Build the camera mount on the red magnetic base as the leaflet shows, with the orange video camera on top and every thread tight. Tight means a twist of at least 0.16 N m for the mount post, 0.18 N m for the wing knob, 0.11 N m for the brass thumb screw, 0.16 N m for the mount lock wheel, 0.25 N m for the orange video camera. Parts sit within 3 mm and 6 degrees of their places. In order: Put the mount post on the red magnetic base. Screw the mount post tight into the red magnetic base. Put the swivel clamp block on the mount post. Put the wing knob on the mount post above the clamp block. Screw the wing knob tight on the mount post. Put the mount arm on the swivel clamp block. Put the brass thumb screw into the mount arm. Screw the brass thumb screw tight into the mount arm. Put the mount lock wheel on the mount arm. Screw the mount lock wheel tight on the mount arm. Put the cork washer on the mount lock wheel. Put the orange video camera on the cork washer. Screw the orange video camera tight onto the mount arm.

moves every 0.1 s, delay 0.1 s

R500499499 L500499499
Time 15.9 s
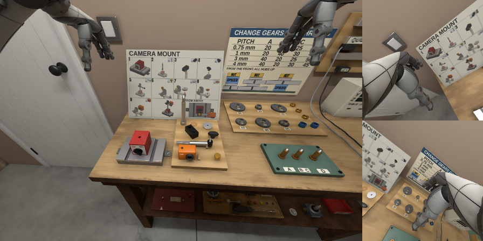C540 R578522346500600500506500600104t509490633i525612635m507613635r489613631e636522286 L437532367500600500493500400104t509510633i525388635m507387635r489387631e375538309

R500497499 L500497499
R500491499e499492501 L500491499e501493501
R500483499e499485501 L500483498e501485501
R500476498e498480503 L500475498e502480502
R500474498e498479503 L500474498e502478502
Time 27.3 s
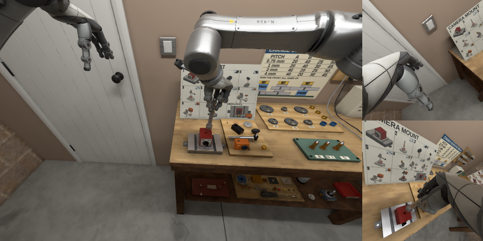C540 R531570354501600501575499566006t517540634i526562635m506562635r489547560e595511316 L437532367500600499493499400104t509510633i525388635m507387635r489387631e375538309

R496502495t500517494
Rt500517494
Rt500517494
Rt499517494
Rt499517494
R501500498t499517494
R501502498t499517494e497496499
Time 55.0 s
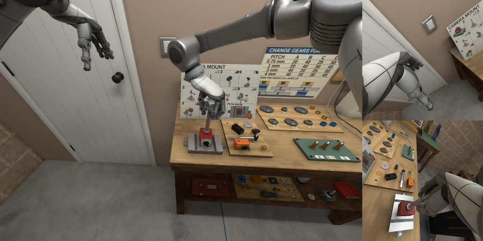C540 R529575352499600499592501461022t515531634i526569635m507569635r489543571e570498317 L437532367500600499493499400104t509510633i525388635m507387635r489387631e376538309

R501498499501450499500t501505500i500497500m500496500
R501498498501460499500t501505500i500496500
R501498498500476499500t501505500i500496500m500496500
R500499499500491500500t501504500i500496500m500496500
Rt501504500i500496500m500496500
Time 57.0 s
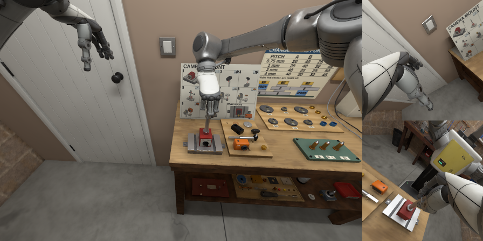C540 R529576353501600499496500400006t517540634i526561634m507563634r489546561e579504318 L437532367500600499493499400104t509510633i525388635m507387635r489387631e375538309

R500499498500522501500t502528487
R500499498501518501500t502528488
R500499497501517501500t502528488
R500499498501517500500t502528488i497491496
R500499498500517500500t502528487
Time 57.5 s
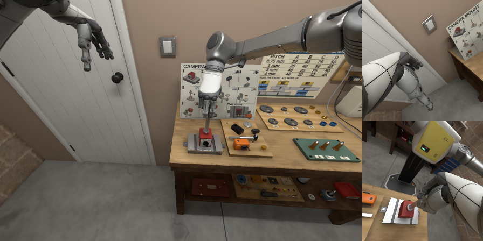C540 R529576353500600500458500409006t517540634i526560634m507563635r489547560e588504315 L437532367500600499493499400104t509510633i525388635m507387635r489387631e375538309

R499499498500517500500t502528487
R499499498500518501500t502528488e511496493
R499499498501518501500t502528488
R499499498501517500500t502528488
R499499498500517500500t502528488
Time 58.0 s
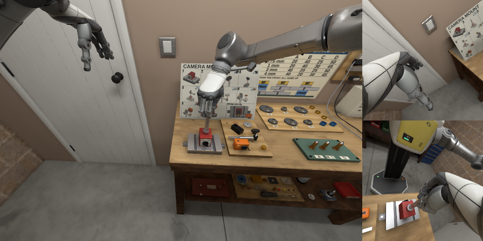C540 R529576353500600500431500428006t517540634i526561634m507563634r489547560e594501311 L437532367500600499493499400104t509510633i525388635m507387635r489387631e375538309

R499499498500517500500t502528488
R499499498501514501500t502528487
R499499498501509501500t502528487i498491497
R499499498500507500500t502528487
R500499499500500500500t502528488
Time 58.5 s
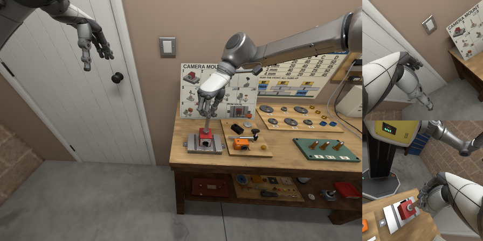C540 R529575353500600499416500446006t517540634i526561634m507563634r489547560e600500307 L437532367500600499493499400104t509510633i525388635m507387635r489387631e375538309

Rt502528488
Rt502528488
Rt502528488
Rt502528488
Rt502526489
Rt501513495i499496498m499493497
Rt500500499i500501500m500500501
R499499498501499500500t500499500m500501500
Ri500501500
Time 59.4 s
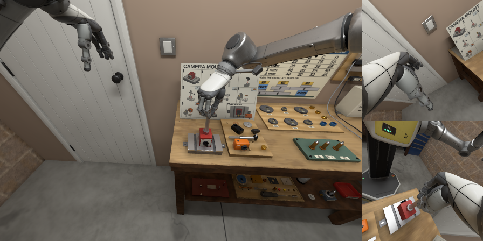C540 R529575353500600499416499445008t517539634i526561634m507563635r489547560e600500307 L437532367500600499493499400104t509510633i525388635m507387635r489387631e375538309

R501494499t500501500i500501500m500502500
R501485499t500500499i500502500m500502500
R501473499500501500500t499496499i500506500m500505500r500499501
R500462499t499491500i500509501m500508500r500498505
R500454499t499493501m500506501r500497507
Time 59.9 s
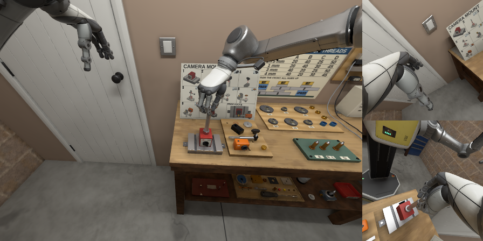C540 R529570353500600500416500445014t516536633i526565634m507567635r489547560e600497305 L437532367500600499493499400104t509510633i525388635m507387635r489387631e375538309

R499451500500501500500i499504501r500498507e490483493
R499454501r500499506
R499459501t500501500i499499500m500499500
R501467502t500497500i500503500m500503500
R503475503t499494500i500506500m500506500r500500501
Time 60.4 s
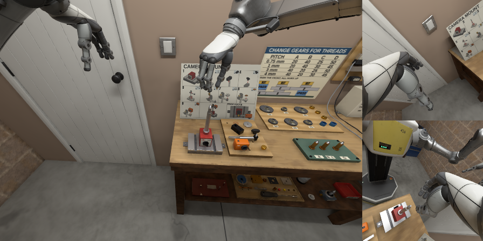C540 R528545354500600500416500446027t515529634i525572636m507572636r489544570e597489301 L437532367500600499493499400104t509510633i525388635m507387635r489387631e375538309

R506488503500501500500t499493500i500508500m500507500
R510502502t499495500i500505500
R514516501
R517526501
R522536502500501500500e513513503
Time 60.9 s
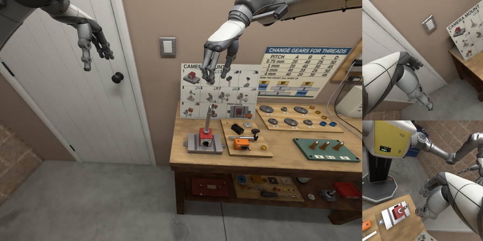C540 R532542356500600500415500447042t514522634i525580636m507580636r489544571e598489301 L437532367500600499493499400104t509510633i525388635m507387635r489387631e375538309

R527545501
R530550501500501500500
R534552501500502500500e526532505
R536552502e525534505
R537552503
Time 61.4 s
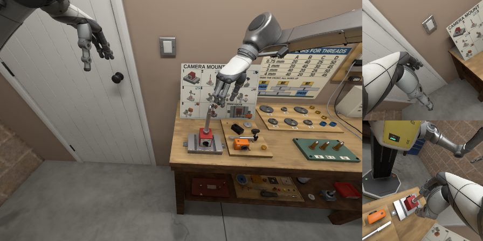C540 R546566357500600499414499449042t514522634i525580636m507580636r489544571e609499301 L437532367500600499493499400104t509510633i525388635m507387635r489387631e375538309

R537550505501501500500
R539548508
R537542514
R532535519
R523526522500500499500
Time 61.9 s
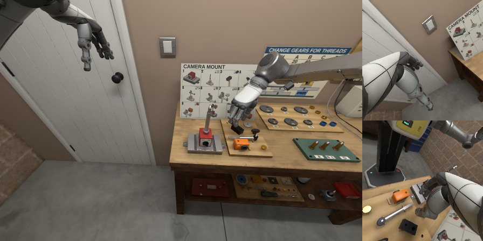C540 R566593361499600500413499450042t514522634i525580636m507580636r489544571e618515303 L437532367500600499493499400104t509510633i525388635m507387635r489387631e375538309

R514518524
R505513520
R500511512
R499507505
hold
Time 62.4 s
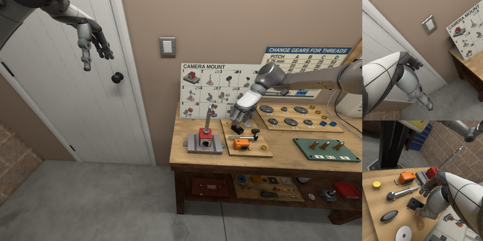C540 R573604372500600499413499450042t514522634i525580636m507580636r489544571e614526310 L437532367500600499493499400104t509510633i525388635m507387635r489387631e375538309

hold
hold
R500500499
R500502499
R500505500
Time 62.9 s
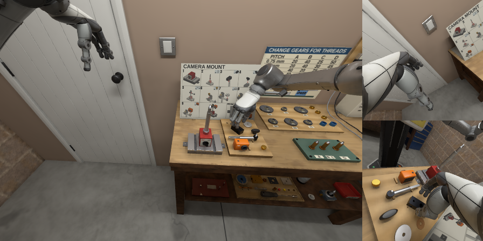C540 R573605372500600500413500450042t514522634i525580636m507580636r489544571e614526311 L437532367500600499493499400104t509510633i525388635m507387635r489387631e375538309

R500508500e495505504
R500511499
R500512498
R499511499t501503500i500498500m499497500
R500508499t501507500i500494500m499494500
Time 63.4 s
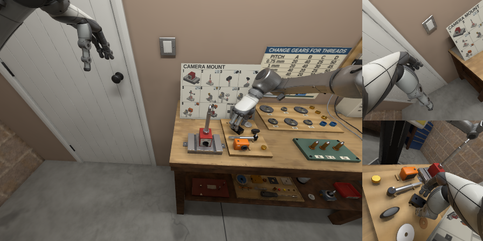C540 R573610373500600499413500450042t514522634i525580636m507580636r489544571e613529312 L437532367500600499493499400104t509510633i525388635m507387635r489387631e375538309

R500506498t501506500
R500503498t501505500i500494500m500494500
R500501499t501504500i500494500m500495500
Rt500499500i500499500m500499500
Rt500506498i499496499m500496498r500500499
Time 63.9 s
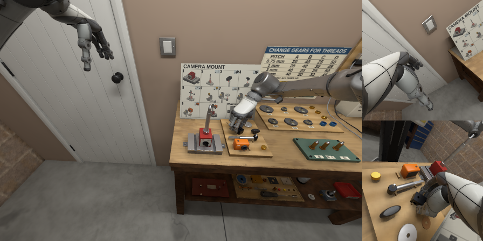C540 R573613373500600500413500450027t515529634i526573636m506573636r489544571e613531312 L437532367500600499493499400104t509510633i525388635m507387635r489387631e375538309

Rt501514496i499493498m500493497r500500497
Rt502520494i499489497m500490496r500500497
Rt502522493i499487496m500489495r500500497
Rt501521493r500500497
Rt502522493i498486496m499487495r500500497
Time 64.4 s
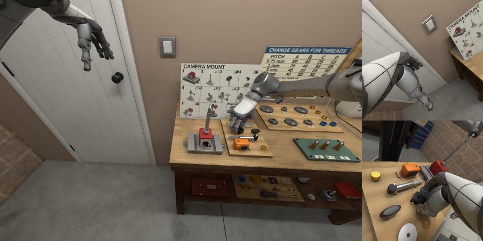C540 R573613373500600500413500450023t516532633i526572635m507571635r489544568e613531312 L437532367500600499493499400104t509510633i525388635m507387635r489387631e375538309

Rt502521493i498487496m499488496r500500497
R501498499t501520493m499489496r500501497
R500492499500502500500t501520493i498488496r500501497
R500484499500505500500t501520493r500501497
R498475498500512500500t501520494i499488497r500501498
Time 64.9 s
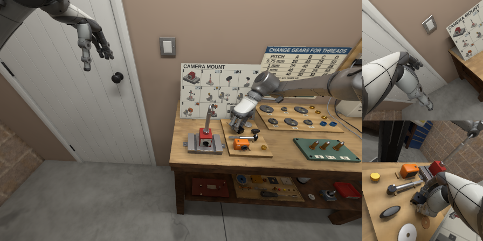C540 R573611373500600499412500452023t516532633i525571635m506571635r489545563e613530312 L437532367500600499493499400104t509510633i525388635m507387635r489387631e375538309

R494469496500518500500t501521493i499489497
R489461493501522500500t501521493r500502499
R483455491501522500500t501521494e514474479
R475451487500514501500t501521494e507476484
R469449483t501521494m500490497
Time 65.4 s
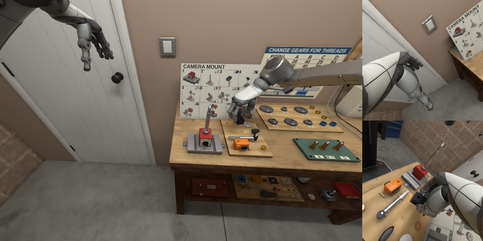C540 R567593370501600500401501484023t515532634i526571635m506570635r489547560e620518303 L437532367500600499493499400104t509510633i525388635m507387635r489387631e375538309

R466450480t501521493
R464450478t501521493
R462453476t501521493m500490496
R461457475t501521493
R463464476t501521493
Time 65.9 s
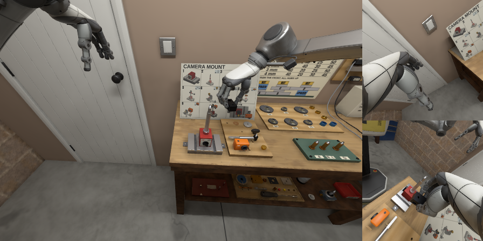C540 R548567360500600500401500485023t515532634i526571635m507570635r489547560e618503296 L437532367500600499493499400104t509510633i525388635m507387635r489387631e375538309

R466472478t501521493e486481498
R470483481t501521493
R474492484t501521493
R482501489t501521493
R490505494t501521493
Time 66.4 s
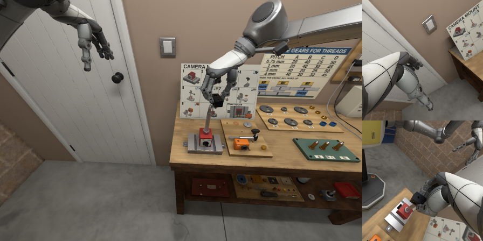C540 R531558350500600500401500485023t515532634i526571635m507570635r489547560e613494294 L437532367500600499493499400104t509510633i525388635m507387635r489387631e375538309

R496504497t501521493
Rt501521493
Rt501521493
Rt501521493
Rt501521493
R500500498502498499500t501521493
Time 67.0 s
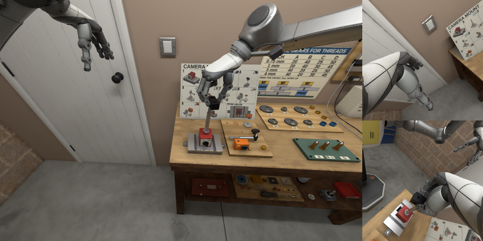C540 R529559349500600500401500485023t515532634i526571635m507570635r489547560e612494295 L437532367500600499493499400104t509510633i525388635m507387635r489387631e375538309

R500501497504497498500t501521493
R500501497503498499500t501521493
R500501498t501521493
R501502499t501521493
R501502499t501521493
